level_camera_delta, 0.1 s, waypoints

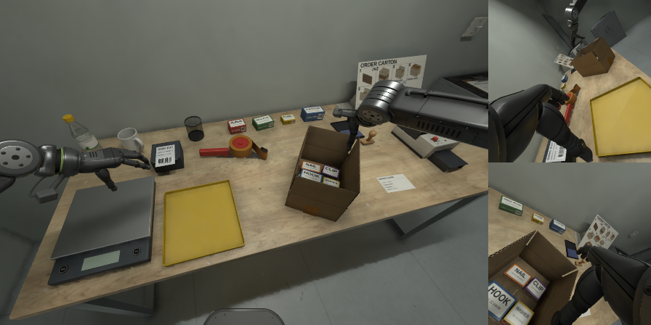R 328 401 461, 5 100 -2, 37 0 93, 81, tips 12 -31 89, 18 110 90, 3 110 90, -11 111 88, -26 105 69. L -301 408 307, 21 97 15, -79 26 -56, 81, tips 12 10 103, 18 -89 104, 3 -90 105, -10 -90 102, -23 -88 86. Base. Head 0 49. Camera 1539, 0 75 66, 100 0 0

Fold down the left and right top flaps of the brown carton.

R430500506500501500500t500500500i500500500m500500500r500500500l500500500 L500500500499500500500t500500500i500500500m500500500r500501501l500501501 B510473471 E495500
